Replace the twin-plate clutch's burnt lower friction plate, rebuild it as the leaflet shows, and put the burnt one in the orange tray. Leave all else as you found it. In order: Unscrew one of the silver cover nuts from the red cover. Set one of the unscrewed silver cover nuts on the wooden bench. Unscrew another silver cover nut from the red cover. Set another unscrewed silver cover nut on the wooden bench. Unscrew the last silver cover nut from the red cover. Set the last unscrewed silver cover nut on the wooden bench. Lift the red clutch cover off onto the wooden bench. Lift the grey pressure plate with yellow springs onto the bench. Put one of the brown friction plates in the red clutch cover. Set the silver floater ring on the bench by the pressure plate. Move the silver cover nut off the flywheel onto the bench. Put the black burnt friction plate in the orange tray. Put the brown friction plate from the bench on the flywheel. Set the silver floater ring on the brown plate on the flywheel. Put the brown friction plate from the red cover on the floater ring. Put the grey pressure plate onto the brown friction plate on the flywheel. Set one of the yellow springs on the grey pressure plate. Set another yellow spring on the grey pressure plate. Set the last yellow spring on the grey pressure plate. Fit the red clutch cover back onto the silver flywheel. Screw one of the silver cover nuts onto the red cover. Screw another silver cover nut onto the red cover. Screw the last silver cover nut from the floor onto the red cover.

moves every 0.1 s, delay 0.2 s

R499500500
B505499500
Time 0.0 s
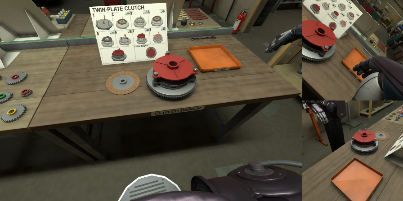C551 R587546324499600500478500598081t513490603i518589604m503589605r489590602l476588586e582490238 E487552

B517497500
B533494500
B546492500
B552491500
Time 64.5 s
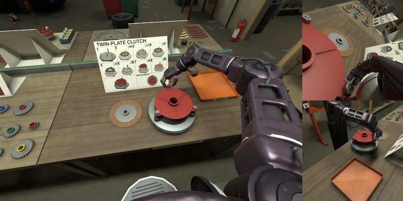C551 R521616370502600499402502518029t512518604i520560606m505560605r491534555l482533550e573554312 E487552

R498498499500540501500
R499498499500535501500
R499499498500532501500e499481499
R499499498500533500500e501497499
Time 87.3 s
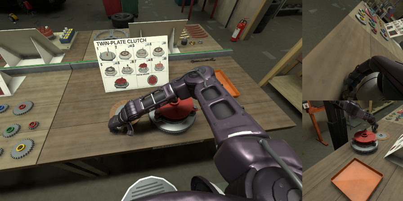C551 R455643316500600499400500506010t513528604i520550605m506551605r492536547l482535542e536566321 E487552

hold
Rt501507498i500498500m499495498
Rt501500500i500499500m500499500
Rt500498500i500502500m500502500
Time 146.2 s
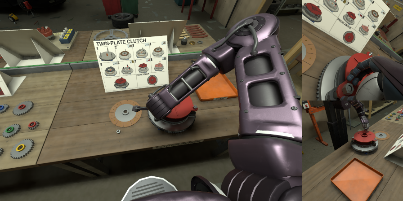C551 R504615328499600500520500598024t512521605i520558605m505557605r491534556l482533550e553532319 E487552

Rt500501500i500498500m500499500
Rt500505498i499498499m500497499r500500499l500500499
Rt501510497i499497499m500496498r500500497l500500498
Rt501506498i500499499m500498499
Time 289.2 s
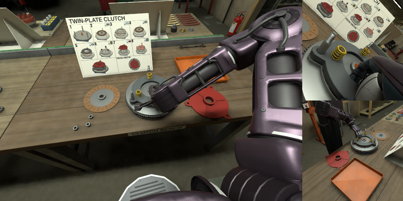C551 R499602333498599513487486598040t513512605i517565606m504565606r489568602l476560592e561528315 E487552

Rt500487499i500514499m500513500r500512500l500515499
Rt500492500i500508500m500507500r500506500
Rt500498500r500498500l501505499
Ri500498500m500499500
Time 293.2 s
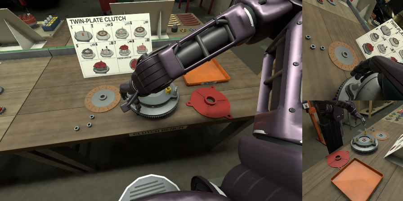C551 R479583315499600499432500574061t513503604i518575605m504576605r489576602l477577591e555512311 E487552

B519539500
R504499499 B513526500
hold
hold
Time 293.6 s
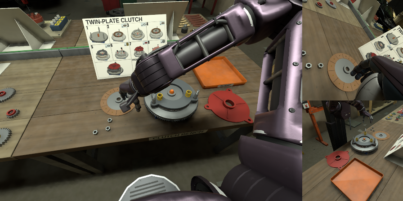C551 R480583315500600499432501574061t513503604i518575605m504576605r489576602l477577591e558512310 E487552

hold
hold
hold
hold
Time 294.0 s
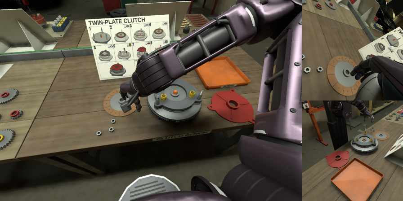C551 R480583315499600499432500574061t513503604i518575605m504576605r489576602l477577591e557512310 E487552

hold
hold
hold
Rt500499500i499503500m500494499r500498500
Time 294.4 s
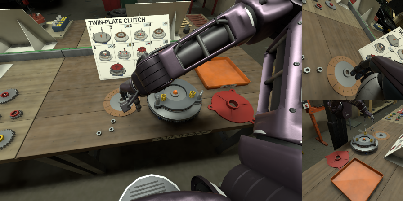C551 R480583315500600499432501574061t513503604i518575605m504576605r489576602l477577591e557512310 E487552

Rt500494500i498507500m500477490r500485496l501492502
Rt500490500i496511499m501467475r501464480l503471499
Rt500489499i496510498m501470466r502463464l506456480
Rm502484471r502476463l504466461
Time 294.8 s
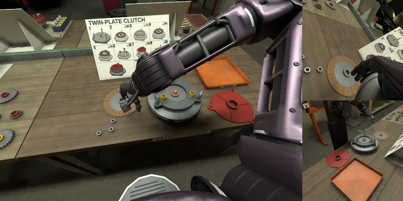C551 R480583315500600499432501574059t512499604i516581606m503560600r489565600l478572592e557512310 E487552

Rm501494483l502487465
Rm500498492l500501479
Rm500500496l500501495
Rr500500496l500500497
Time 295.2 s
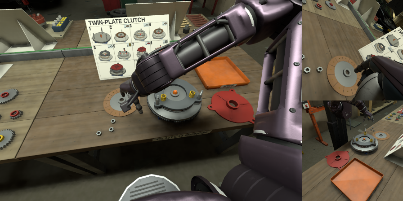C551 R480583315500600499432501574060t512490603i513589604m505537565r491533560l482532555e557512310 E487552

Rr500500498
Rr500500498
Rr500500499
hold
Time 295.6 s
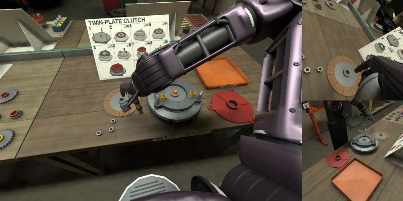C551 R480583315500600499432501574060t512490603i513589604m505537563r492533557l482533550e557512310 E487552

hold
Rr500501499
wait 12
R494504498500493500500t500515501i500484502
R488509496500486500500t500516501i500482502
R486512495500483500500t500514501i500485501
R485513494500482500500t500511500i500489500
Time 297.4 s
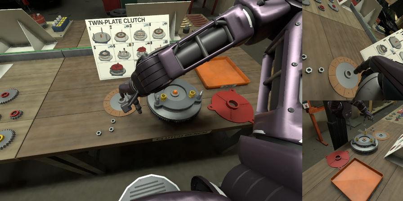C551 R478584315500600499428501569048t513498605i513580605m505537563r492534556l482533550e557513311 E487552

R486512494500482500500t500513500i500489500
R486512494500482500500t500505500i500497500
R486512495500483500500t501517497i501485497m500500498r500500498l500500498e489505505
R485512495500483500500t500503500i500496500m501500500r500500499l500500499e487503505
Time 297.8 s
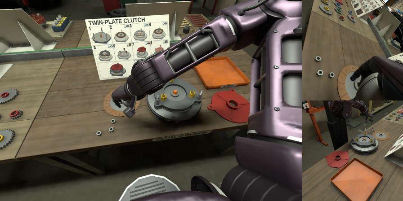C551 R472590313500600499411501546024t513514605i513564606m505537562r492534556l482533550e553518314 E487552

R485512494500482501500i500499500r500500501e486503504
R485513494500482501500t500497501m500500501r500500501l500500501
R486512494500482500500t500499500i500501500
R486512495500482500500
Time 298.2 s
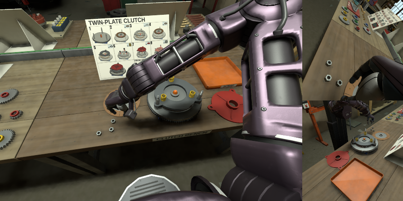C551 R467594311500600499403501525017t513519605i513560605m506537562r492534555l482533549e549518316 E487552

R488510496500483500500e483499502
R490509496500483500500e487504503
R489512495501483501500
R487518494501484501500
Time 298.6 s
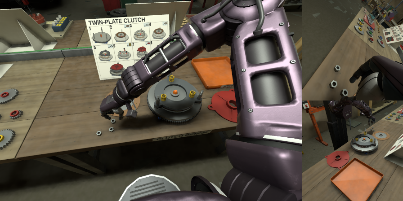C551 R461599309501600499400501498017t513518604i513560605m505537562r492534556l482533550e540519317 E487552

R485529494500484500500
R486534494500485500500
R491524495500490500500
R496509498
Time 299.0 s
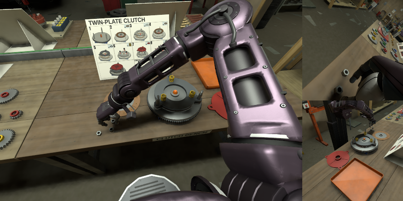C551 R456610307501600499403500475017t513518604i513560605m505537562r492534556l482533550e534531321 E487552

hold
hold
hold
R499506500
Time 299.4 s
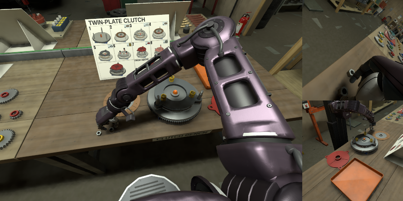C551 R455612307500600499404500472017t513518604i513560605m505537562r492534556l482533550e533534322 E487552

R498512500e493504501
R498512500
R498507500
R499504499
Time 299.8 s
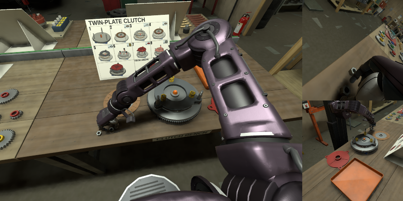C551 R455617307500600499404500472017t513518604i513560605m505537562r492534556l482533550e531536322 E487552

hold
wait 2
Rt500505500i500496500
hold
Rt500505500i500495500
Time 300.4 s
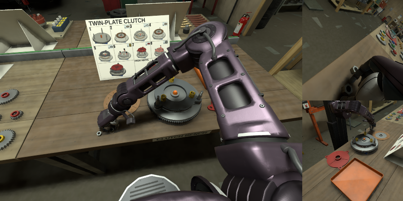C551 R454618307500600499404500472017t513518604i513560605m505537562r492534556l482533550e531537322 E487552

Rt500504500i500495500
Rt500504500i500495500
Rt500504500i500496500
Rt500503499i500497499
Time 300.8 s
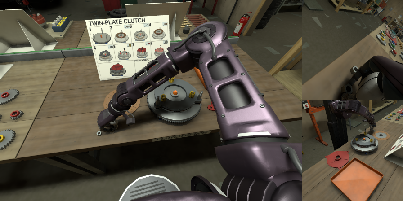C551 R454618307500600499404500472008t513525604i513554605m505537562r492534556l482533550e531537322 E487552

Rt500507498i501493498m500500498r500500498l501500498
Rt500508497i501491497m500500497
Rt500509497r500500497
Rt501508498m500500497l501500498
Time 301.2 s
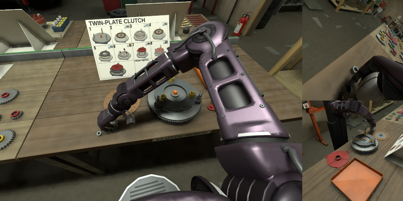C551 R454618307500600499404500472006t513526604i513552605m505537561r492534555l482533549e531537322 E487552

Rr500500498
Rm500500497r500500498l500500498
R500499499
R500495499m500500497r500500498l500500498
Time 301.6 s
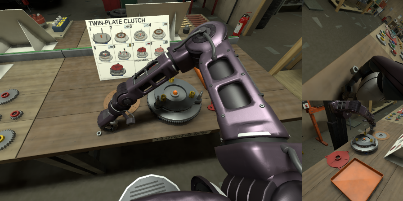C551 R454618307500600499404500472005t513526604i513552605m505537558r492534552l483533547e531537322 E487552

R498489499
R490482497m500500498r500500498l500501498
R480479495
R469485493501501500500m500501498r500501498e478498497
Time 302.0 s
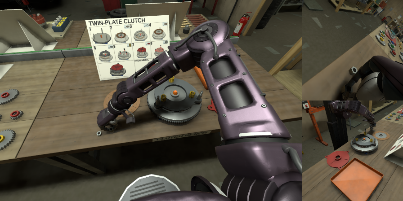C551 R454616307500600499404500472005t513526604i513552605m505537555r492533550l482533545e531536322 E487552

R463494492501502500500e470505497
R461500491500502500500e465507495
R461500491500502500500
R462500491500502500500
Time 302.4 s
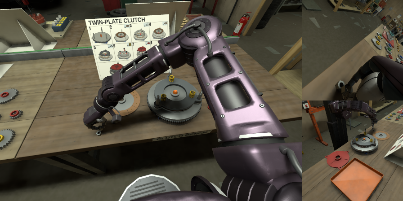C551 R444609305501600500404501473006t513526604i513552605m506538553r492534548l482534544e523534321 E487552

R463499491500502501500e470510493
R463500492500503501500e471519493
R463502492e474526493
R468512493501502500500e477534493
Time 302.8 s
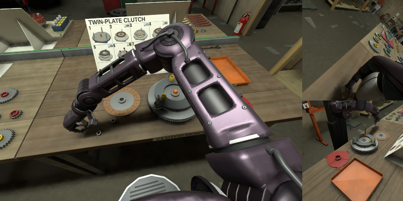C551 R428609302501600499403501476006t513527604i513552605m506538553r492534548l482534544e510537319 E487552

R475519494e482535492
R486518496e491529495
R495510498e498519498
R500505500e502510500
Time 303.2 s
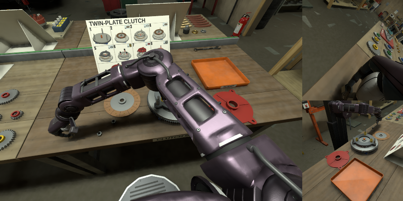C551 R414614299501600499402501478006t513527604i513552605m506538553r492534548l482534544e499553315 E487552

R501505499e502509500
hold
hold
R500500499
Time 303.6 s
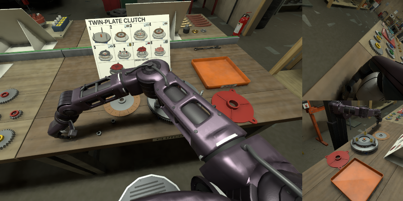C551 R414617299501600500402501479006t513526604i513552605m506538553r492534548l482534544e499557315 E487552

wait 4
R501500498
hold
hold
hold
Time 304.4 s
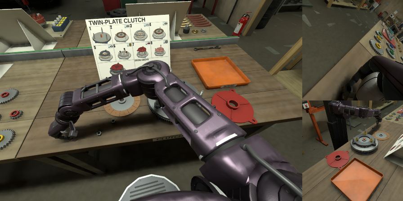C551 R414617299501600500402501478006t513526604i513552605m506538553r492534548l482534544e500557315 E487552

Rt501504499i501496499
Rt499500500i500499500
Rt500498500i500502500
Rt500496500i500504500
Rt500493500i500507500m500500502r500500502l500500501
Rm500499505r500500503l500499503
Rm500498506
Rt500499500m500499506r500499505l500499504
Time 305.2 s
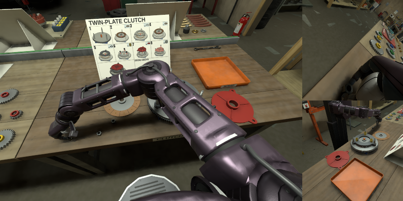C551 R414617299501600500402501478013t513522604i513556605m505538553r492534548l482534544e500556315 E487552

Rm500500505
Rr500500504l500501502
Rl501500502
hold
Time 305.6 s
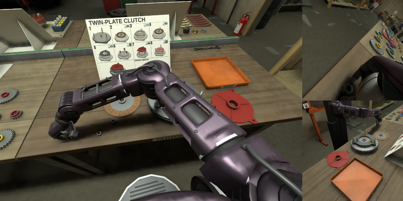C551 R414617299501600500402501478017t512519604i513560605m506536560r492533554l482532548e500556315 E487552

Rl500500501
hold
R500495500
R502488500e504500502
R510479503500502500500e515501507
R519475507500505500500e525501511
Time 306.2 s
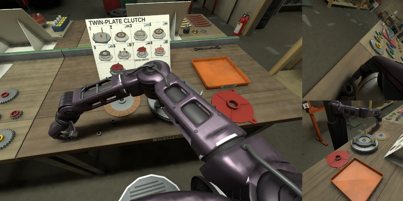C551 R414616299501600500402501478017t512519604i513560605m506537562r492534556l482533550e500556315 E487552

R528481511500509500500e532498513
R532491513500513500500
R536498515500515500500
R538500516500515500500
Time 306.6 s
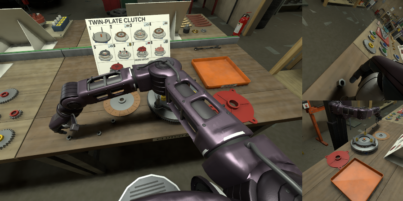C551 R421608302500600500401500485017t512519604i513560605m506537562r492534556l482533550e508556319 E487552

R539500517500515500500
R538500516500515500500
R537501516500515499500
R535503515500514499500e535500501
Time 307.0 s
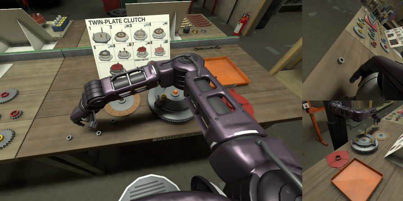C551 R436608308500600500400500507017t512519604i513560605m506537562r492534556l482533550e524555323 E487552

R533510514500512499500e532504499
R528516512500509500500e527509497
R517518507500506500500
R505513502
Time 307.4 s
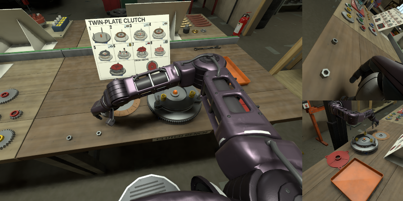C551 R451609315500600500403500526017t512519604i513560605m506537562r492534556l482533550e539556323 E487552

R499508499500500499500
hold
hold
hold
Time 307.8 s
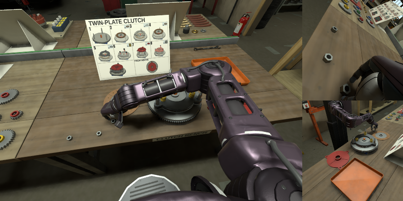C551 R455616317500600500405500531017t512519604i513560605m506537562r492534556l482533550e543560322 E487552

hold
hold
R499499499
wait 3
R498502499
R498504499
R499506499
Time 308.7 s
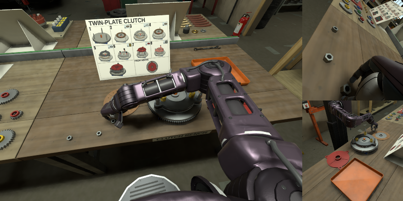C551 R455615317500600500405500531017t512519604i513560605m506537562r492534556l482533550e543560322 E487552

R499506499
hold
hold
hold
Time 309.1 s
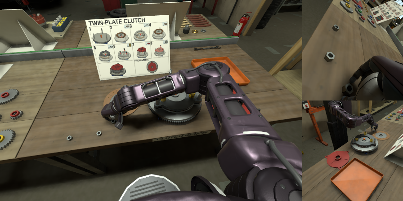C551 R455618317500600500405500531017t512519604i513560605m506537562r492534556l482533550e542562322 E487552

Rt500505500i500495500
hold
Ri500495500
Rt500504500i500495500
Rt500504500i500495500
